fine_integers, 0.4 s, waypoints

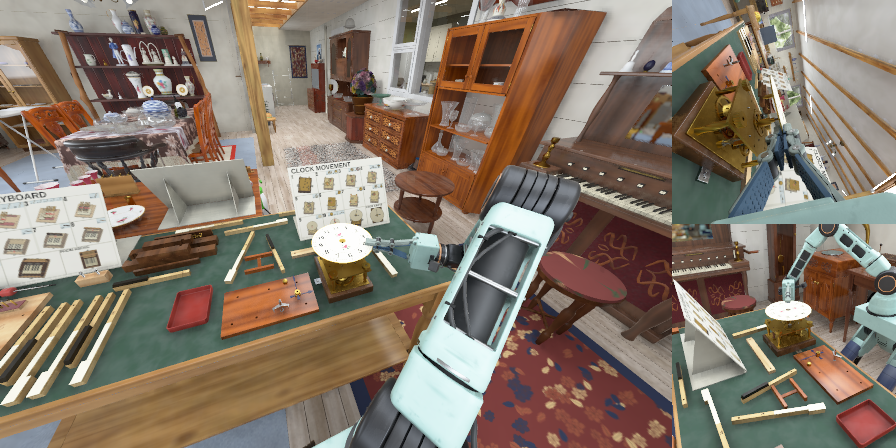R 445 -189 159, 55 83 2, -1 -2 100, 1. Base. Camera 2 102 603, 76 -30 -58, -37 -93 0
44493,-18924,15871,5643,18671,19097,140,0,0,0

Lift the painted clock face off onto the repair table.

44173,-19479,19073,5591,18570,19175,0,-17,1,0
